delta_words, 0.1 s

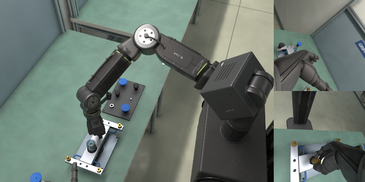R -147 1016 588, -14 92 38, 34 40 -85, 14, tips 12 26 104, 21 51 105, 6 55 105, -8 34 48, -18 34 44. L -214 807 310, -43 6 90, 81 -41 41, 81, tips 13 10 103, 18 -89 104, 3 -89 105, -11 -90 102, -24 -88 86. Base. Camera 1942, 1 79 61, 100 -1 0

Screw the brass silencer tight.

R left 1 cw 39 close 14t503522491i497491496m499488495r500500500l500500500 L right 0 tipaway 0 B500500500
